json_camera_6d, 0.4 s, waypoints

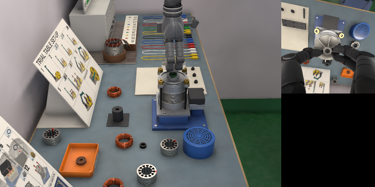R 105 -97 1122, 3 85 53, 9 52 -85, 33, tips 0 -29 159, 15 23 160, -15 28 160. Base. Camera 727, -3 -85 -53
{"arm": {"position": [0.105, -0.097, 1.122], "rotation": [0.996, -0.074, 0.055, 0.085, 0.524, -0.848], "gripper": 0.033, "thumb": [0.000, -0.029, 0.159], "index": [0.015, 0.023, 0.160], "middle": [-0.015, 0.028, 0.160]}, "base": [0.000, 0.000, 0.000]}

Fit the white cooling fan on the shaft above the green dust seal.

{"arm": {"position": [0.105, -0.085, 1.131], "rotation": [0.996, -0.073, 0.055, 0.085, 0.524, -0.848], "gripper": 0.018, "thumb": [0.000, -0.009, 0.147], "index": [0.015, 0.006, 0.151], "middle": [-0.015, 0.009, 0.151]}, "base": [0.000, 0.000, 0.000]}
